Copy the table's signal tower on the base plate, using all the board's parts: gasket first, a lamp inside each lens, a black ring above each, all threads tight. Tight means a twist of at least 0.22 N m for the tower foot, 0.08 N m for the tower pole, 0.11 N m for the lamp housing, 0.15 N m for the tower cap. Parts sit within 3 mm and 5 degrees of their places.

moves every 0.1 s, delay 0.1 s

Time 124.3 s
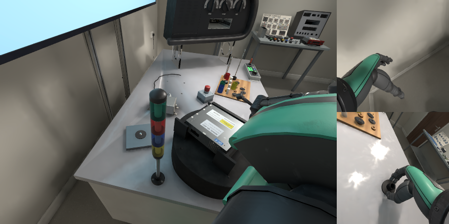C541 R620639389500600500583500556034t515522624i524571625m506571626r491540566l479539560e601536309 L380614257501600499597499478096t515512623i521394624m504394625r487393622l472396602e412585169 E458538

Rt500508500i500492500m500491499
Rt500511500i500489500m500489500
Rt500502500i500499500m500499500
Rt501506498i499499499m500498499r499500499l500500498
Rt501512496i499497498m500495497r500500497
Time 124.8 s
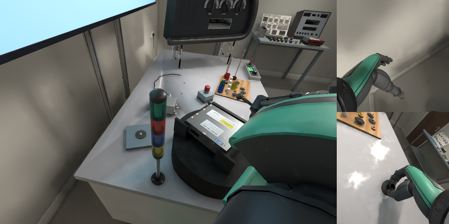C541 R620639389500600500583500556021t515529625i524565625m506564625r491540566l479539560e601536309 L380614257501600499597499478096t515512623i521394624m504394625r487393622l472396602e412585169 E458538

Rt501512496i499495498m499493497r500500497l501500497
Ri500495499m499493497r500500497
Rr500500497l501501497
Ri499495499r500500497
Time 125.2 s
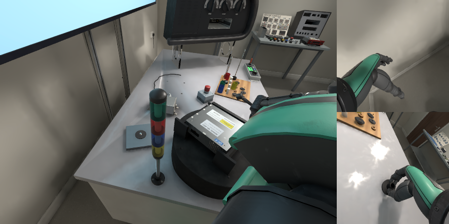C541 R620639389500600500583500556017t516532623i524564625m506563625r490540562l479539557e601536309 L380614257501600499597499478096t515512623i521394624m504394625r487393622l472396602e412585169 E458538

Rt500510498r500500497l500500498
R500499500r500501497l500500498
R498493501
R494485503t499510497i500495499l500501498
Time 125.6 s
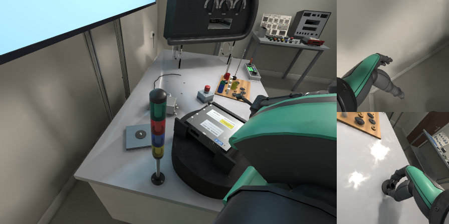C541 R620639389500600500583500556017t516532624i523564625m506563624r490540559l479540554e601536309 L380614257501600499597499478096t515512623i521394624m504394625r487393622l472396602e412585169 E458538

R481482510500497500500r499501498
R467482519500493500500
R452482527500488500500t499511497i499494499m500492498r500501499l500501499
R444481531500485500500
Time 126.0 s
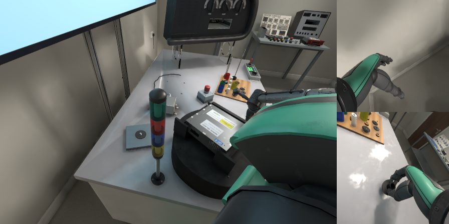C541 R613632393500600500580500559016t515532624i524563625m506563624r490541557l479541552e602536308 L380614257501600499597499478096t515512623i521394624m504394625r487393622l472396602e412585169 E458538

R440480531500482500500r500502499
R439480529500481500500
R437480526500478500500
R436481523500474500500
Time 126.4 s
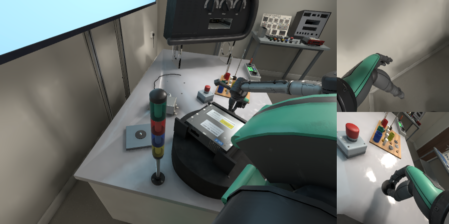C541 R590624405501600500564500577016t515531624i524562625m506562625r490543556l478542551e597536314 L380614257501600499597499478096t515512623i521394624m504394625r487393622l472396602e412585168 E458538

R434482517500470501500
R433484511500468501500
R432486502500466501500
R431490494500464500500
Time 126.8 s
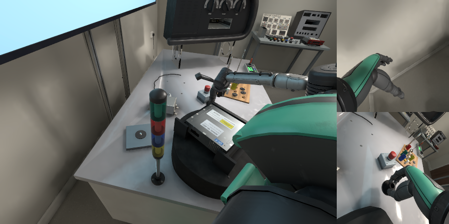C541 R559616412501600500523500597016t515531624i524562625m506562625r490543556l478542551e592537319 L380614257501600499597499478096t515512623i521394624m504394625r487393622l472396602e412585168 E458538

R432494485500465500500
R433497479500466501500
R435501473500469501500
R437504470500472501500e491499509
